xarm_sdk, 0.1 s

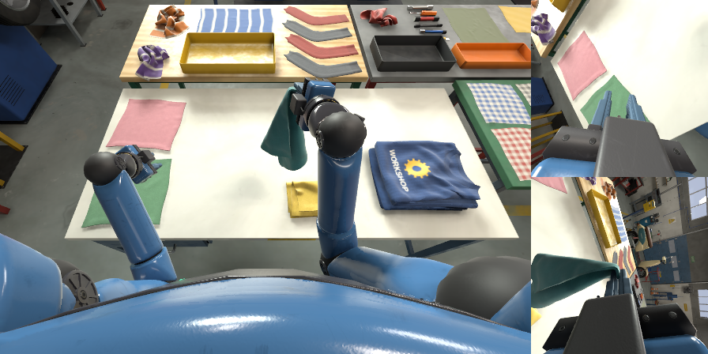R 543 -81 1260, 90 19 -38, 41 -12 91, 3. L 487 349 1029, 59 0 -81, -66 -58 -48, 29. Base. Head 0 62. Camera 94 1 1662, 47 0 -88, 0 -100 0
right.set_servo_cartesian([543.5, -81.1, 1260.2, 113.0, -10.6, 97.1])
right.set_gripper_position(29)
left.set_servo_cartesian([487.2, 348.8, 1029.3, -149.3, -19.6, -60.2])
left.set_gripper_position(264)
base.move(0.0, 0.0, 0.0)
head.move(0.0, 61.8)

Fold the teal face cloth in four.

right.set_servo_cartesian([544.0, -81.7, 1259.7, 112.9, -10.6, 97.2])
right.set_gripper_position(0)
left.set_servo_cartesian([487.8, 347.9, 1029.2, -149.3, -19.5, -60.2])
base.move(-10.1, 41.7, 0.0)
